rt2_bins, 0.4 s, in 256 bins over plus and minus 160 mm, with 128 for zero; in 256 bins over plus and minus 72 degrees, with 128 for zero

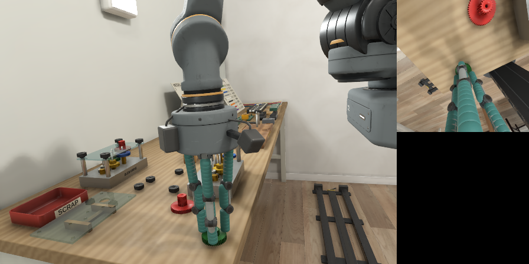R 400 262 822, 0 0 -100, 24 -97 0, 29. Base. Camera 268 638 1062, 35 -92 -19, -94 -34 -8

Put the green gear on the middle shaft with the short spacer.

0 128 128 128 128 128 128 255 128 128 128
